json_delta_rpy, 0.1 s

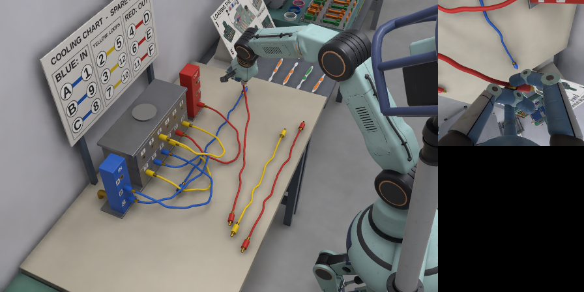R 560 -296 1018, 24 -37 -90, 49 -75 44, 16, tips 0 28 101, 11 0 130, -9 1 129. Base. Camera 89 896 2014, 30 -63 -72, -91 -42 -1

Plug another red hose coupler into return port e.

{"arm": {"position": {"x": 7.2, "y": 4.3, "z": 0.2}, "rotation": {"roll": 0.3, "pitch": 0.1, "yaw": 5.6}, "grip": 0.01}}
